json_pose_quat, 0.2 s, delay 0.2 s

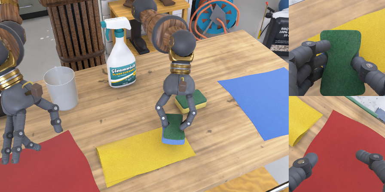R 792 -256 160, 52 25 -82, 61 -77 15, 54, tips 0 -37 145, 23 103 129, 0 35 147, -23 103 129. L 821 96 77, 52 -30 -80, -50 -87 0, 35, tips 0 31 145, 23 -18 146, 0 -22 147, -23 -23 147. Camera 1283 -208 706, -66 29 -69, 40 92 0
{"right": {"position": [0.792, -0.256, 0.160], "rotation": [0.029, -0.892, -0.334, -0.301], "gripper": 0.054, "thumb": [0.000, -0.037, 0.145], "index": [0.023, 0.103, 0.129], "middle": [0.000, 0.035, 0.147], "ring": [-0.023, 0.103, 0.129]}, "left": {"position": [0.821, 0.096, 0.077], "rotation": [0.080, 0.916, -0.245, 0.306], "gripper": 0.035, "thumb": [0.000, 0.031, 0.145], "index": [0.023, -0.018, 0.146], "middle": [0.000, -0.022, 0.147], "ring": [-0.023, -0.023, 0.147]}}

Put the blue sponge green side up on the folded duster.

{"right": {"index": [0.023, 0.102, 0.129]}, "left": {"position": [0.824, 0.046, 0.071], "rotation": [0.120, 0.878, -0.359, 0.292], "gripper": 0.022, "thumb": [0.000, 0.030, 0.145], "index": [0.023, -0.020, 0.147], "middle": [0.000, -0.019, 0.146], "ring": [-0.023, -0.020, 0.146]}}
